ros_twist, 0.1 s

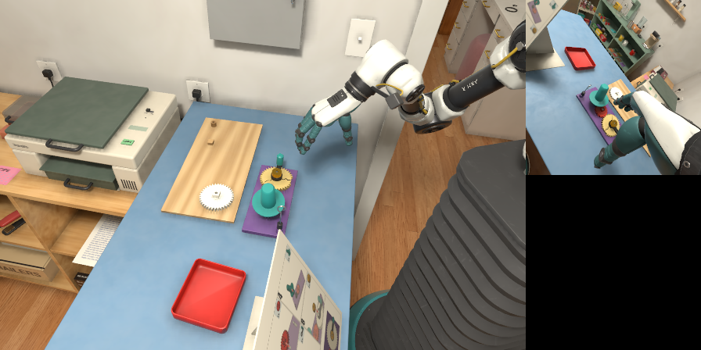R 374 -281 208, 0 0 -100, 100 0 0, 96, tips 15 -12 123, 21 106 124, 4 106 125, -13 107 122, -28 104 102. Base. Camera 685 333 783, -17 -68 -71, -97 23 2

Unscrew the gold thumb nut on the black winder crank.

twist: {linear: {x: 0.000, y: 0.000, z: 0.000}, angular: {x: 0.00, y: 0.00, z: 0.00}}
gripper: {position: 0.096}
thumb: {thumb_x: 0.000, thumb_y: 0.000, thumb_z: 0.000}
index: {index_x: 0.000, index_y: 0.000, index_z: 0.000}
middle: {middle_x: 0.000, middle_y: 0.000, middle_z: 0.000}
ring: {ring_x: 0.000, ring_y: 0.000, ring_z: 0.000}
little: {little_x: 0.000, little_y: 0.000, little_z: 0.000}
cmd_vel: {linear: {x: 0.020, y: 0.042}, angular: {z: 0.25}}
